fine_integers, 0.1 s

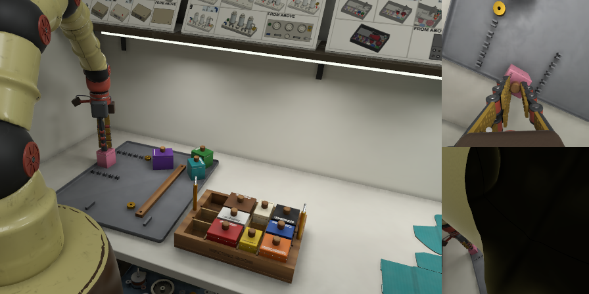R 484 549 949, 0 0 -100, -58 -82 0, 18. Base. Camera -55 -549 1545, 65 61 -45, 71 -70 6
48384,54917,94931,29926,-9547,25,1843,0,0,0

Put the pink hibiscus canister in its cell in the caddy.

48436,54708,96629,29917,-9547,18,0,5,-4,0
